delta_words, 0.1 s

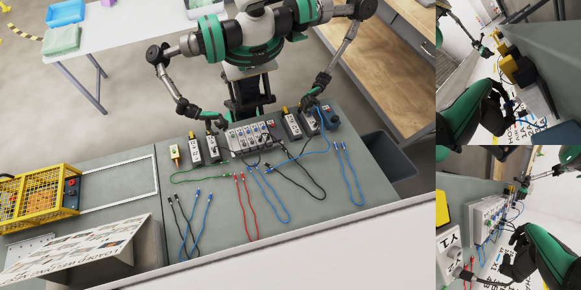R -60 850 493, 44 46 -77, 87 0 50, 11, tips 18 29 106, 17 65 107, 7 43 74, -10 40 66, -21 39 59. L 391 903 619, 7 10 -99, 100 6 7, 1, tips 18 -35 107, 19 -58 108, 6 -45 63, -10 -43 56, -22 -42 51. Base. Camera 992, -8 89 45, 100 9 0

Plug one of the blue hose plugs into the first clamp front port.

R open 1t500499500i500500500m500500500r500500500l501500499 L down 4 tipaway 0 close 1t502482488i503515491m500501501r500500499l501501501 B500500500
